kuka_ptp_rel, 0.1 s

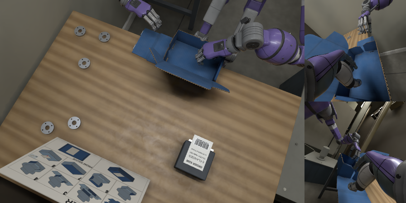R joints 32 60 0 96 132 -78 -75, 413 -262 889, 3 59 -81, 22 78 58, 47, tips 15 16 125, 21 78 126, 4 78 125, -13 79 122. L joints 81 35 -51 120 64 -78 9, 450 12 895, -4 -3 -100, -50 86 -1, 35, tips 15 -22 124, 21 -72 125, 4 -72 125, -13 -72 121. Torso joints 368. Base. Camera 963 47 1792, -25 -15 -96, -49 87 -1

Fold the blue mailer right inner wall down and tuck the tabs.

R: PTP_REL {A1 -2.69, A2 -0.86, A3 2.00, A4 -3.22, A5 1.93, A6 -2.23, A7 -4.30}
R: GRIP(39.2)
R: SET_thumb({thumb_x 0.0, thumb_y 1.4, thumb_z 0.0})
R: SET_index({index_x 0.0, index_y -2.2, index_z 0.0})
R: SET_middle({middle_x 0.0, middle_y -1.8, middle_z 0.0})
R: SET_ring({ring_x 0.0, ring_y -1.6, ring_z 0.0})
L: PTP_REL {A1 -1.43, A2 0.07, A3 -0.57, A4 0.09, A5 -2.23, A6 1.13, A7 0.91}
L: GRIP(47.2)
L: SET_thumb({thumb_x 0.0, thumb_y 5.7, thumb_z 0.0})
L: SET_index({index_x 0.0, index_y -5.7, index_z 0.0})
L: SET_middle({middle_x 0.0, middle_y -5.4, middle_z 0.0})
L: SET_ring({ring_x 0.0, ring_y -6.0, ring_z 0.0})
